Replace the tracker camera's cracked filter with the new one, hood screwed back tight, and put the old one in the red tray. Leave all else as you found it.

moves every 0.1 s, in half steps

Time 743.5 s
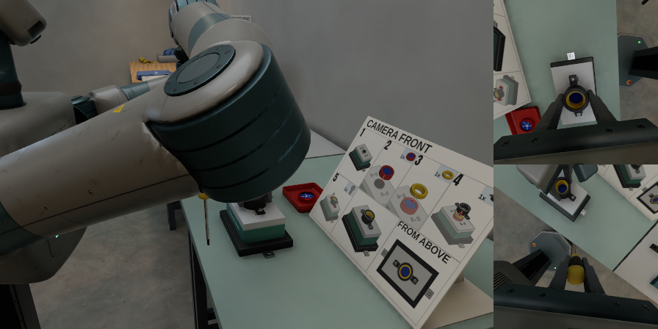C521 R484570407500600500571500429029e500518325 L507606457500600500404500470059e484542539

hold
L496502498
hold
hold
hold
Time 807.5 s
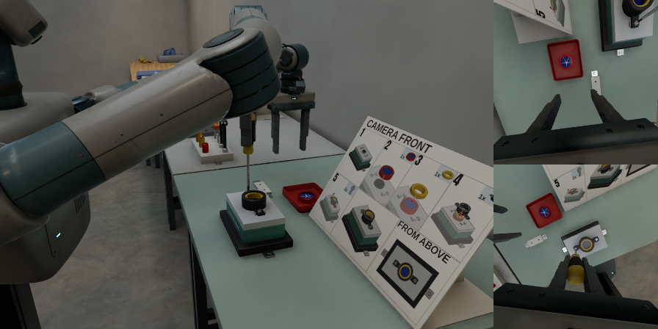C521 R504572469500600500484500401029e499518385 L535595519500600500404500470075e462544561

R498498500500348500500
R498498500500356498500
R498500500500396498500e503514506
R496504498e500500502
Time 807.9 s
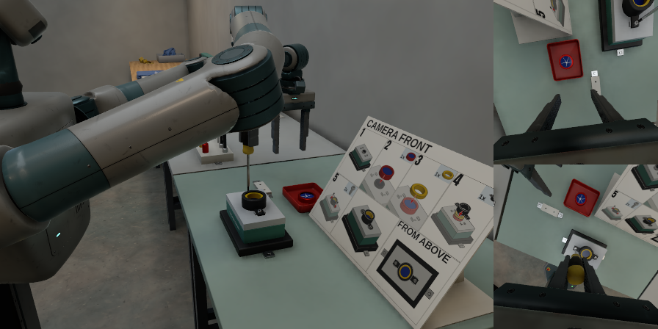C521 R504572469500600500560500420029e501523386 L535595519500600500404500470075e462544561

R498510498e496490500
R496512498500504500500e496490498
R498510496500548500500e494484497
R498504496500594500500e490476497
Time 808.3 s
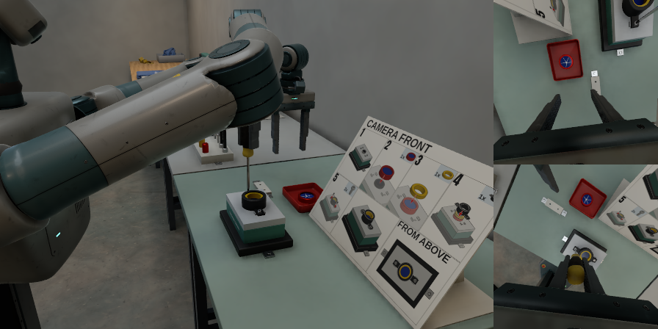C521 R504574469500600500562500421029e500521385 L535595519500600500405500470075e462544561

R496502496500632500500
R496502496500646500500
R496502498500652500500
R496504498500650500500e482464500
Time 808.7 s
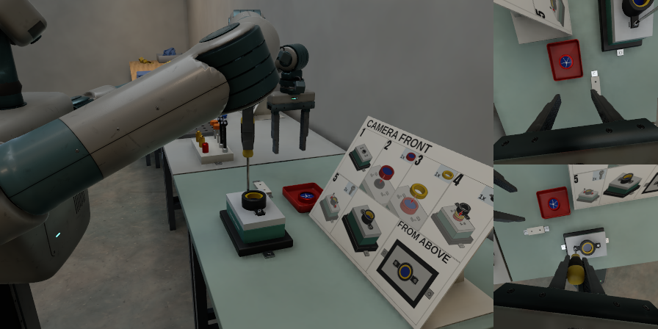C521 R504574469500600500500500400029e498515384 L534595519500600500404500470075e462544561

R496504498500644500500
R496504500500636500500e486476503
R498504500500636500500
R498504500500642500500
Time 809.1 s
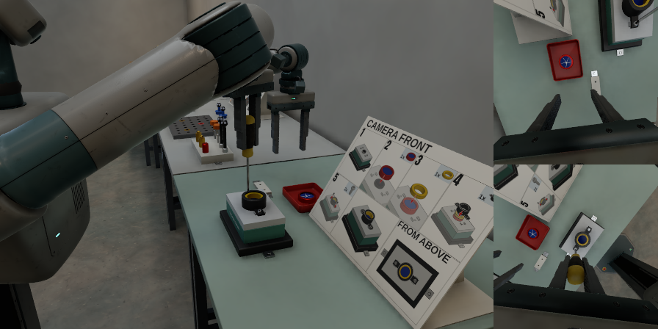C521 R504574469500600500421500439029e495509384 L534595519500600500404500470075e462544561

R498504498500648500500
R498504498500650500500
R498504498500652498500
R498504498500652498500e467456511
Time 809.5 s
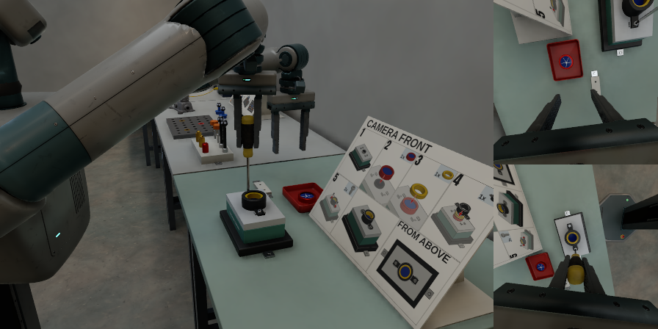C521 R504574469499600500402499520029e492504385 L534595519500600500404500470075e462544561

R498504498500652498500
R498504498500652498500
R498504498500652500500e456454520
R498504498498652500500
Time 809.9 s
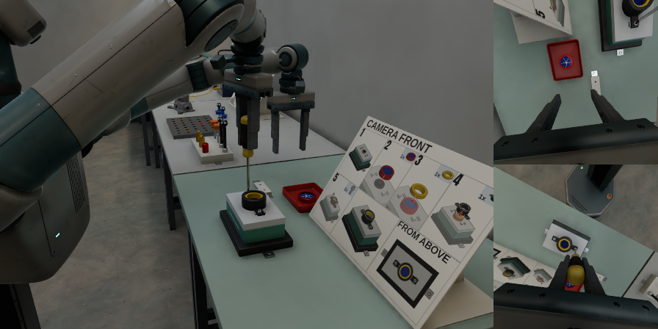C521 R504574469499600501452499588029e485495386 L534595519500600500405500470075e462544561

R498504498498652500500
R496504498498652498500
R496504498498648498500
R498504498498640500500
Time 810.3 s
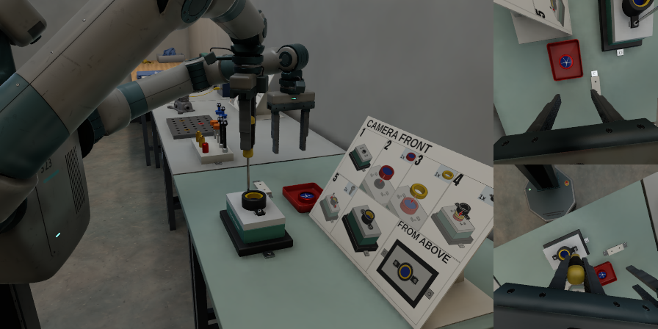C521 R504574469500600501526499597029e477487389 L534595519500600500404500470075e462544561

R498504498498620500500e471486528
R498504498498580500500
hold
R498504496498514500500
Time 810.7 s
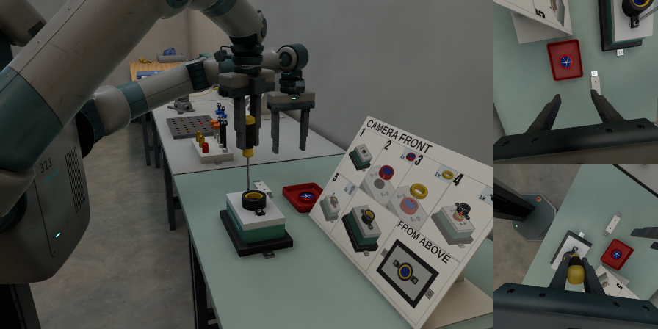C521 R504574469500600501579500562029e472485392 L534595519500600500405500470075e462544560

hold
hold
R496494498
R496486500498492500500
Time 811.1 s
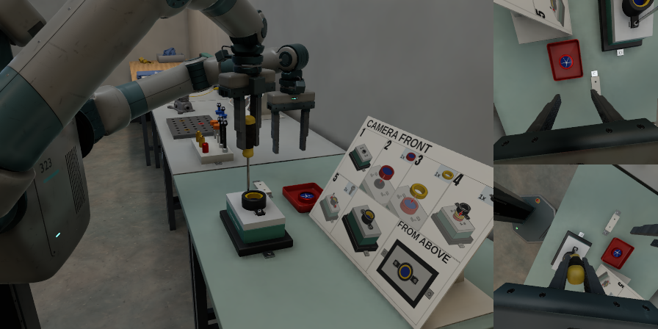C521 R504574469500600501580500560029e472485392 L534595519500600500404500470075e462544560

R496484500498452500500
R496486498500404500500
R494492495500368500500
R496498496502354500500
